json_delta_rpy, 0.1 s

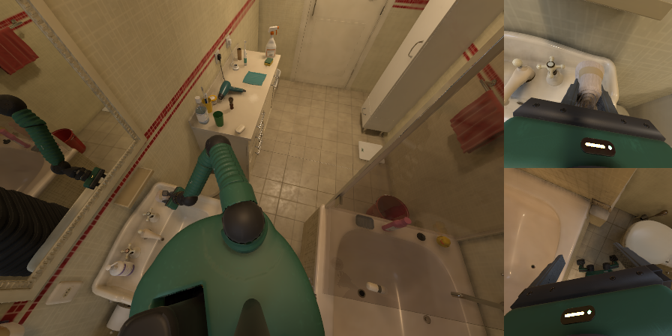R 45 -512 1014, 2 -18 -98, -100 -8 0, 110. L -311 562 935, -62 45 -64, 58 81 1, 35. Base. Head 75 58. Camera 46 67 1881, 14 51 -85, 97 -26 0

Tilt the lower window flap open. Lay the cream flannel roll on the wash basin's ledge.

{"left": {"grip": 0.30}}
